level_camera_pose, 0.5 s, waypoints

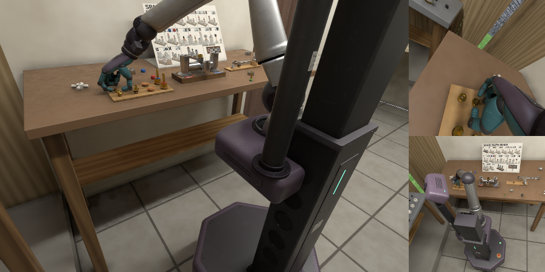R -291 306 750, 0 100 0, -98 0 -22, 15, tips 17 26 106, 17 68 107, 6 44 74, -10 40 66, -22 39 60. Base. Camera 1151, 3 53 85, 100 -5 0
R427576438500600500402500478015t500500500i500500500m500500500r500500500l500500500 B500500500

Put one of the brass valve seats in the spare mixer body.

R427576438500600500402500478006t500504500i501490500
